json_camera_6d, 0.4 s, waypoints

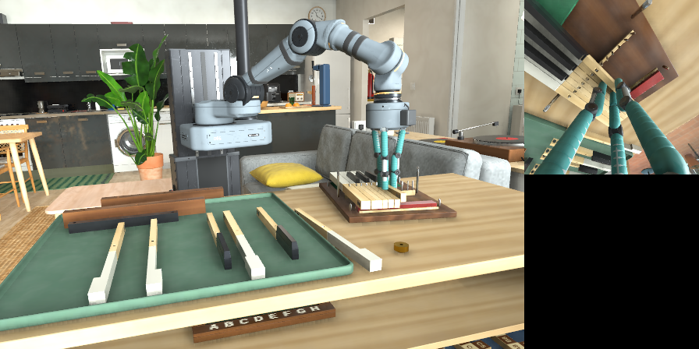R 311 21 974, 4 99 16, 100 -5 4, 20. Base. Camera 303, -4 -98 -21
{"arm": {"position": [0.311, 0.021, 0.974], "rotation": [-0.050, -0.157, 0.986, 0.998, -0.046, 0.044], "gripper": 0.020}, "base": [0.000, 0.000, 0.000]}

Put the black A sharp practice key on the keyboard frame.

{"arm": {"position": [0.311, 0.021, 0.974], "rotation": [-0.049, -0.158, 0.986, 0.998, -0.046, 0.043], "gripper": 0.031}, "base": [0.000, 0.000, 0.000]}
